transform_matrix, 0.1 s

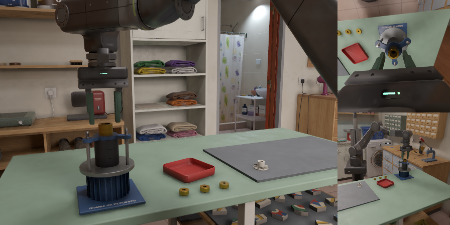R 502 511 201, 0 0 -100, -35 94 0, 50. Camera -165 350 318, 99 1 -16, 1 -100 -1
matrix: -0.937 -0.350 0.003 0.502 -0.350 0.937 0.000 0.511 -0.002 -0.001 -1.000 0.201; gripper: 0.050

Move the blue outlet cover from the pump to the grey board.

matrix: -0.937 -0.350 0.002 0.501 -0.350 0.937 -0.001 0.510 -0.001 -0.002 -1.000 0.188; gripper: 0.046
